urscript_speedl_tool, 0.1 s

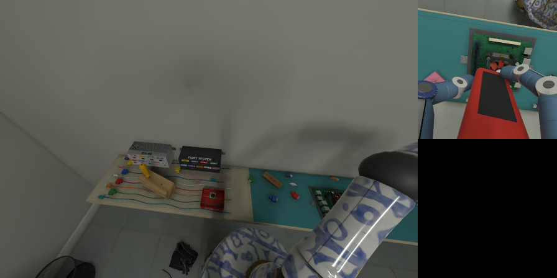R 686 554 223, 0 100 0, -88 0 47, 40, tips 0 -26 144, 32 8 146, -18 17 144. Base. Head 25 45. Camera 755, 0 71 71, 100 0 0

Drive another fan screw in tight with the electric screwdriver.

speedl(in_tool([-0.003, -0.002, -0.012, 0.07, -0.03, -0.26]), a=5)
rq_move(210)
set_thumb([0.000, 0.000, 0.000])
set_index([0.000, 0.000, 0.000])
set_middle([0.000, 0.000, 0.000])
set_base([0.000, 0.000, 0.00])
set_head([0.00, 0.00])
